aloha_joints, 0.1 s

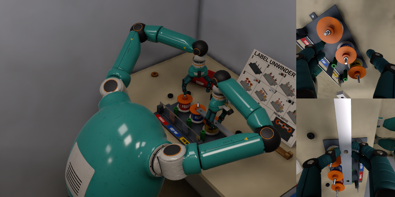R joints 119 57 -62 116 108 -100 -94, 403 -77 1010, 1 1 -100, -100 -5 -1, 17, tips 0 -17 144, 12 17 146, -12 17 146. L joints 136 69 -93 106 -66 87 33, 477 162 1003, 0 1 -100, 87 -49 0, 91, tips 0 55 145, 12 -53 146, -12 -54 146. Torso joints 399. Base. Camera -437 -959 2104, 39 68 -63, 86 -51 -2
[2.367, 1.204, -1.625, 1.845, -1.154, 1.512, 0.584, 0.72, 0.000, 0.055, 0.145, 0.012, -0.053, 0.146, -0.012, -0.054, 0.146, 2.073, 0.994, -1.082, 2.021, 1.891, -1.737, -1.649, 0.13, 0.000, -0.017, 0.144, 0.012, 0.017, 0.146, -0.012, 0.017, 0.146, 0.399, 0.000, 0.000, 0.000]

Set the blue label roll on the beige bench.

[2.378, 1.136, -1.603, 1.878, -1.137, 1.492, 0.686, 0.73, 0.000, 0.055, 0.145, 0.012, -0.054, 0.146, -0.012, -0.054, 0.146, 2.016, 1.121, -1.044, 2.119, 1.913, -1.740, -1.684, 0.02, 0.000, 0.017, 0.124, 0.012, -0.014, 0.130, -0.012, -0.013, 0.131, 0.399, 0.000, 0.000, 0.000]
